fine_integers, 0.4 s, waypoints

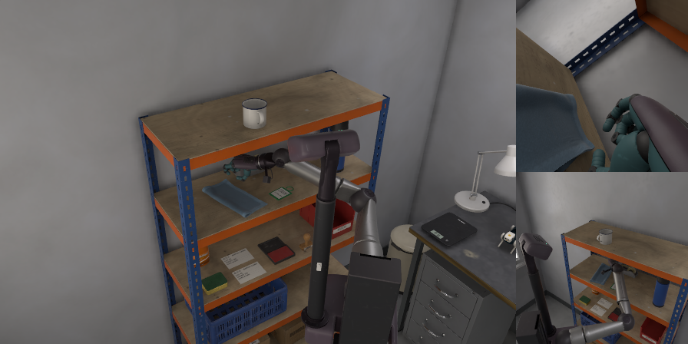R 432 565 385, 19 52 -83, -17 85 50, 15, tips 17 26 106, 17 68 108, 6 44 74, -10 40 66, -22 40 59. Camera -1062 101 1429, 81 19 -55, 23 -97 0
43169,56520,38499,-1709,27990,7801,1453,1714,2624,10624,1704,6799,10814,623,4355,7426,-969,4005,6611,-2161,3953,5912

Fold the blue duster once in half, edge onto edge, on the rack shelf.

37936,42225,39933,5353,29939,5820,1440,1715,2651,10710,1670,6787,10802,638,4348,7370,-973,4004,6625,-2143,3955,5918
